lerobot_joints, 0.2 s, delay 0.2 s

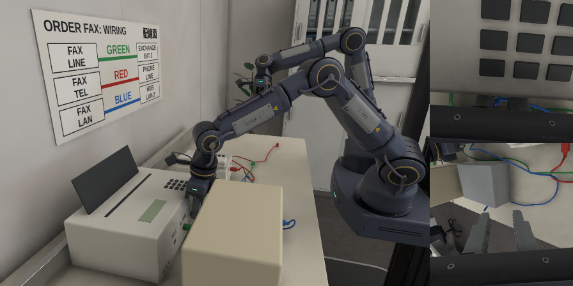R joints -51 35 -43 85 51 70 -5, 472 66 247, -1 71 -71, 1 -71 -71, 28. L joints -3 47 -38 69 14 57 -29, 584 397 48, 13 -1 -99, 2 -100 1, 13. Torso joints 418. Base. Camera 372 1021 492, 24 -91 -34, -97 -26 2
{"right_j1.pos": -51.0, "right_j2.pos": 35.2, "right_j3.pos": -42.5, "right_j4.pos": 85.3, "right_j5.pos": 51.3, "right_j6.pos": 69.8, "right_j7.pos": -5.3, "right_grip.pos": 25, "left_j1.pos": -2.5, "left_j2.pos": 46.6, "left_j3.pos": -37.9, "left_j4.pos": 68.7, "left_j5.pos": 13.8, "left_j6.pos": 56.5, "left_j7.pos": -28.5, "left_grip.pos": 12, "t1.pos": 418.1, "forward.pos": 0.0, "left.pos": 0.0, "turn_left.pos": 0.0}

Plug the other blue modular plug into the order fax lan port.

{"right_j1.pos": -51.3, "right_j2.pos": 34.9, "right_j3.pos": -42.6, "right_j4.pos": 85.5, "right_j5.pos": 51.2, "right_j6.pos": 69.6, "right_j7.pos": -5.2, "right_grip.pos": 25, "left_j1.pos": -2.9, "left_j2.pos": 45.7, "left_j3.pos": -38.0, "left_j4.pos": 70.3, "left_j5.pos": 13.6, "left_j6.pos": 55.2, "left_j7.pos": -28.8, "left_grip.pos": 0, "t1.pos": 418.0, "forward.pos": 0.1, "left.pos": 0.0, "turn_left.pos": 0.0}
